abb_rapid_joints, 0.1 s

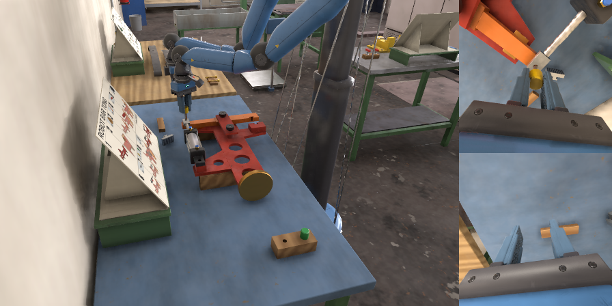R joints 24 13 92 0 -105 -16, 475 -392 152, 0 0 -100, 14 99 0, 46. L joints -41 37 55 0 -92 -30, 509 -156 160, 0 0 -100, 94 33 0, 22. Torso joints 830. Base. Camera 890 1099 765, -36 -77 -54, -91 42 0
T_ROB_R: MoveAbsJ [24.0,12.7,92.3,-0.1,-105.0,-16.0], vmax, fine, tool0;
T_ROB_R: g_MoveTo 46.2;
T_ROB_L: MoveAbsJ [-40.9,37.2,55.0,-0.1,-92.4,-29.6], vmax, fine, tool0;
T_ROB_L: g_MoveTo 22.4;
Set_torso [830.1];
Set_base [0.0,0.0,0.0];

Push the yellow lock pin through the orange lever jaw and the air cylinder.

T_ROB_R: MoveAbsJ [24.0,12.7,92.4,-0.1,-105.0,-15.9], vmax, fine, tool0;
T_ROB_L: MoveAbsJ [-41.0,37.5,54.0,-0.1,-91.6,-29.8], vmax, fine, tool0;
T_ROB_L: g_MoveTo 0.3;
Set_base [0.0,-0.1,0.0];
